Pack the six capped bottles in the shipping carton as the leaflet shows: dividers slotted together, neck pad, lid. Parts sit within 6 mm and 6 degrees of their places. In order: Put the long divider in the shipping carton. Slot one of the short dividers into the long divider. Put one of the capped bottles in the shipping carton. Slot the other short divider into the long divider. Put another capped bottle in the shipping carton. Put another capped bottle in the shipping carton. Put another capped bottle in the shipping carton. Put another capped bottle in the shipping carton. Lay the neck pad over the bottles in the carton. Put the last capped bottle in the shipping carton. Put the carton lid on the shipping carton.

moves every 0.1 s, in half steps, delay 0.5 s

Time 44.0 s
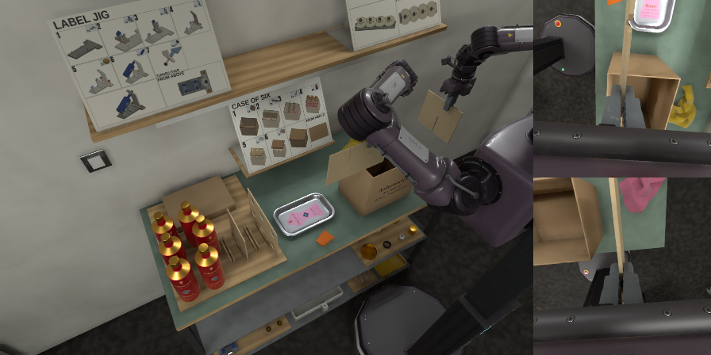C548 R666701509500600500590500544003e734618481 L583701462500600500455500590003e552616395

hold
hold
hold
hold
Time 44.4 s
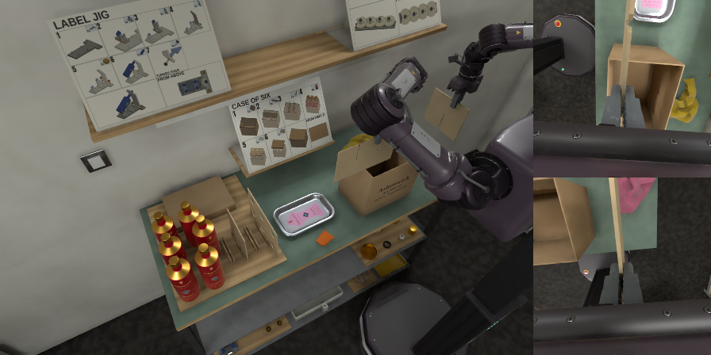C548 R672702512500600500590500544003e740618484 L588701465500600499455500590003e557616398

hold
hold
hold
hold
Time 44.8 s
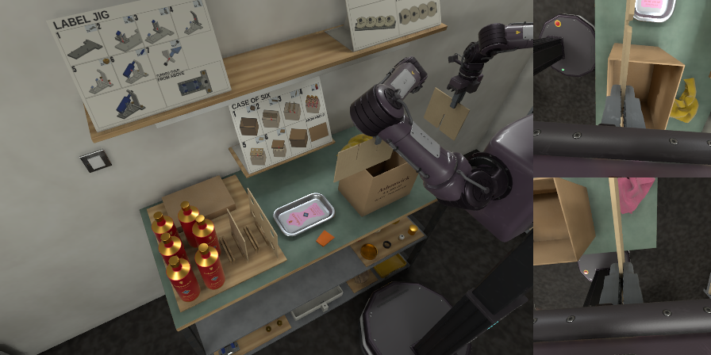C548 R671701512500600500590500544003e740618484 L588701465500600500455500589003e557616398

hold
hold
hold
hold
